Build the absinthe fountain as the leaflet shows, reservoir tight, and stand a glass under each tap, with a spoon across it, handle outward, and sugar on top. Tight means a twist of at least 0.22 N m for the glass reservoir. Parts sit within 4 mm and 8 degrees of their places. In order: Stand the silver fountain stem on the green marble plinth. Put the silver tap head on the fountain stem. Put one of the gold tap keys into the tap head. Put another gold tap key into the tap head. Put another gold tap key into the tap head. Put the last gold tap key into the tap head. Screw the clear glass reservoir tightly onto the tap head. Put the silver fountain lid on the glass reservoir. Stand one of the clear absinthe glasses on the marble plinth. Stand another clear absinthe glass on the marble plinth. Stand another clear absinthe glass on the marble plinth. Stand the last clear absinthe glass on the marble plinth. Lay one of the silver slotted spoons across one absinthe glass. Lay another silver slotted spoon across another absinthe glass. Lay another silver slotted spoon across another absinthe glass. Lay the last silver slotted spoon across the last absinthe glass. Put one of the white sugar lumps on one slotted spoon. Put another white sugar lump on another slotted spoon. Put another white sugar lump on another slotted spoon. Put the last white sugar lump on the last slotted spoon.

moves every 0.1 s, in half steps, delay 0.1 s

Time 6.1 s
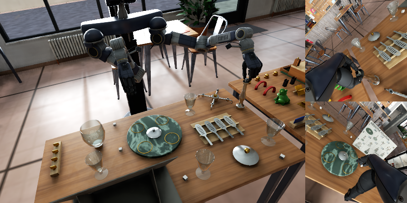C537 R456635463500600500532500405096t515488623i521606624m504606625r487607622l472604602e455649524 L613640469500600500475500597005t515468624i516439626m506457574r490460566l479461560e568619553

Lt500496500i500501500
Lt500496500
Lt500494498i501509497
Lt502481493i504523491m500500497r500500498l500500498
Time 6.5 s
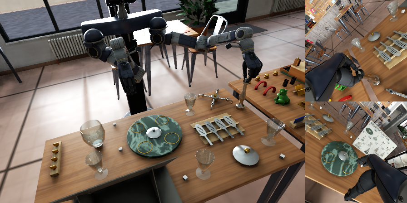C537 R456635463500600500532500405096t515488623i521606624m504606625r487607622l472604602e455649524 L613640469500600500475500597002t515465625i516440626m506457574r490460566l479461560e568618553

Lt504470485i507535482r500500497
Lt504466482i507536479m500500497l501500497
Lt504465482i507535480m500500497r500500497
Lm500500497r500500497l501499497
L496492501m500500497
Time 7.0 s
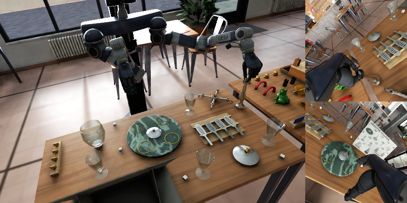C537 R456635463500600500532500405096t515488623i521606624m504606625r487607622l472604602e455649524 L613640469500600499475500597000t515463624i516443625m506456571r490460563l479461557e568619553

L496484501m500500497r500500497l500500498
L496468499m500500497l500500498
L492454500m500500497r500499497l500500498
L483448497
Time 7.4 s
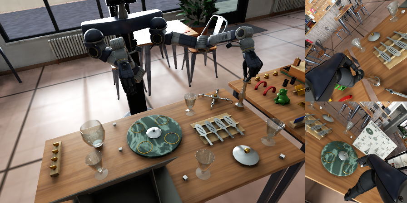C537 R456635463500600500532500405096t515488623i521606624m504606625r487607622l472604602e455649524 L613638468499600500475500597000t515464624i516444625m506456567r490460559l479460554e569617552

L474452493t505466482m500500497l500499498
L461456488m500499498r500499498e503482495
L449462482
L439464480
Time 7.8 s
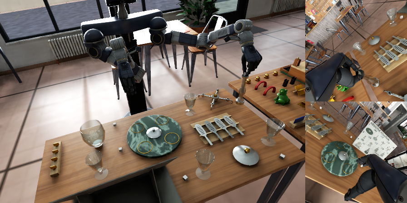C537 R456635463500600500532500405096t515488623i521606624m504606625r487607622l472604602e455649523 L608629467500600499475500597000t515463624i516443625m507456564r490459557l478459552e569613552

L430466478m500499499r499498499l500499499
L430468478
L430470478e497490486
L430474478
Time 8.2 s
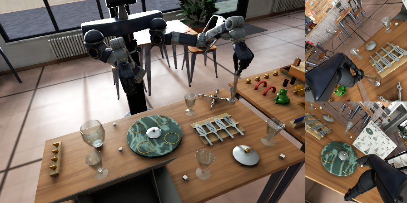C537 R456635463500600500532500405096t515488623i521606624m504606625r487607622l472604602e456649523 L596623462500600500475500597000t515463624i516443625m507455563r490458556l478459551e569613550

L428480479
L428484477500498500500
L424488477e495494478
L422490478500498500500
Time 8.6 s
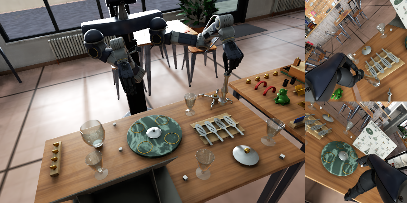C537 R456635463500600500532500405096t515488623i521606624m504606625r487607622l472604602e455649523 L580619456500600499475501597000t515463624i516443625m507454563r490457556l478458550e568612546

L423492476
L425494475500498500500
L426494477e489492470
L426494479500498500500t506466482
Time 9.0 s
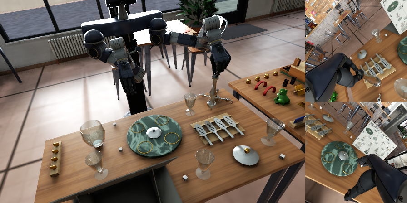C537 R456635463500600500532500405096t515488623i521606624m504606625r487607622l472604602e456649523 L565619452500600499473501596000t515463624i516443625m507454563r490457556l478458550e567611540

L426494479500498500500
L426494477500498500500
L427492475500498500500e481486461
L426492477500498500500
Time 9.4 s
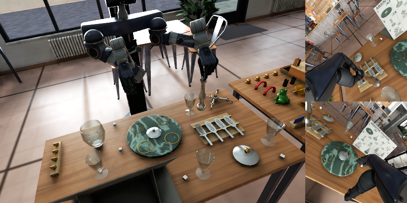C537 R456635463500600500532500405096t515488623i521606624m504606625r487607622l472604602e455649523 L550619447500600500472500596000t515463624i516443625m507454563r490457556l478458550e564610533

L424494477
L422496478500498500500e474488456
L424496477
L426496477500498500500
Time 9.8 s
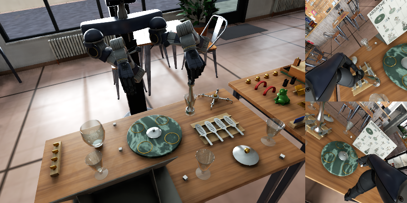C537 R456635463500600500532500405096t515488623i521606624m504606625r487607622l472604602e455649524 L532618440500600500470500595000t515463624i516443625m507454563r490457556l478458550e559607524

L426494477e467484458
Re500500500 L426496479500498500500
L426496479e463486459
L426498479500498500500
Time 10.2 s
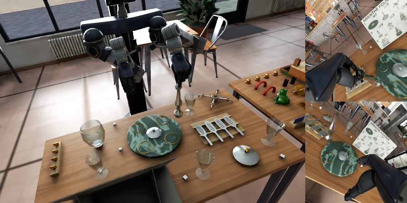C537 R456635463500600500532500405096t515488623i521606624m504606625r487607622l472604602e455649524 L516618435500600500469500595000t515463624i516443625m507454563r490457556l478458550e551604515

L426492477
L426498479500498500500
L430498478
L437500481498498500500e457488470
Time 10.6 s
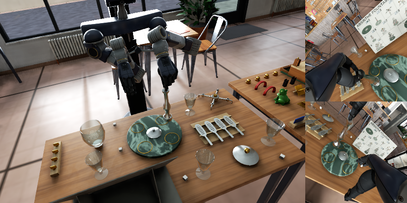C537 R456635463500600500532500405096t515488623i521606624m504606625r487607622l472604602e455649524 L500619430500600500468500595000t515463624i516443625m507454563r490457556l478458550e541602506

L445504483
L454508487
L461514490
L466514493
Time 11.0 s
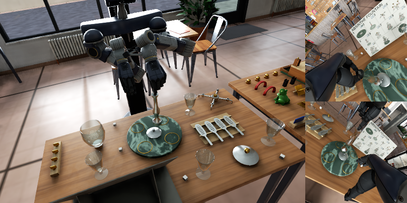C537 R456635463500600500532500405096t515488623i521606624m504606625r487607622l472604602e455649524 L488621426500600499467500594000t515463624i516443625m507454563r490457556l478458550e533600500

L470510494
L479506496
L487502499
L492500502
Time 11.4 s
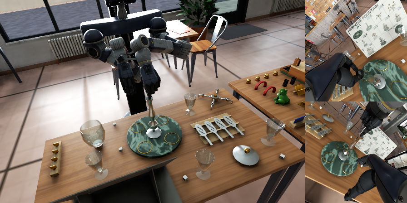C537 R456635463500600500532500405096t515488623i521606624m504606625r487607622l472604602e455649524 L482624424500600499467500594000t515463624i516443625m507454563r490457556l478458550e529602498

hold
hold
L500494502
hold
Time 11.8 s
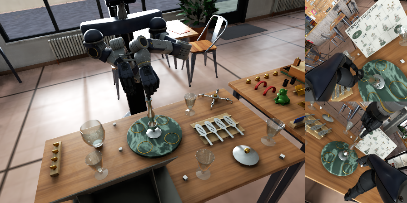C537 R456635463500600500532500405096t515488623i521606624m504606625r487607622l472604602e455649524 L481625424500600499467501594000t515463624i516443625m507454563r490457556l478458550e528602498

hold
L500496502t507466482
L500500502498500500500
L502502502496500501500
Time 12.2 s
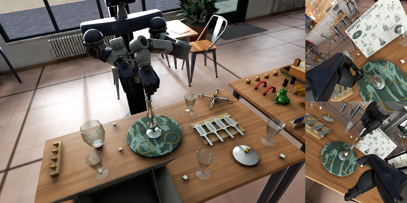C537 R456635463500600500532500405096t515488623i521606624m504606625r487607622l472604602e455649524 L482625423500600499467501594000t515463624i516443625m507454563r490457556l478458550e528602498

L502502500
L502500500496500501500
L500500502
L500498502
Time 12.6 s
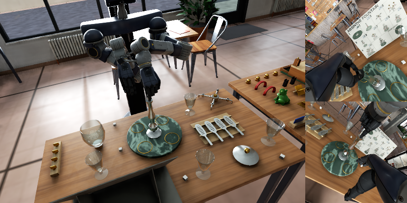C537 R456635463500600500532500405096t515488623i521606624m504606625r487607622l472604602e455649524 L482626423499600497467503594000t517463624i516443625m507454563r490457556l478458550e529604498

hold
hold
hold
Lt503466482
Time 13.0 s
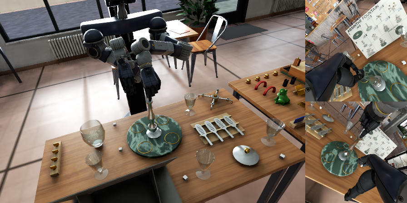C537 R456635463500600500532500405096t515488623i521606624m504606625r487607622l472604602e455649524 L483627423499600496467503594000t518463624i516443625m507454563r490457556l478458550e530604499

hold
hold
L498498502
L500502502
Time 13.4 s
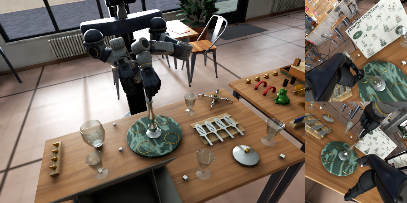C537 R456635463500600500532500405096t515488623i521606624m504606625r487607622l472604602e455649524 L483627423499600496467503594000t518463624i516443625m507454563r490457556l478458550e530604499

L500502502
L498502502e504498501
Re501500496 L498502502t502466482
L500500502
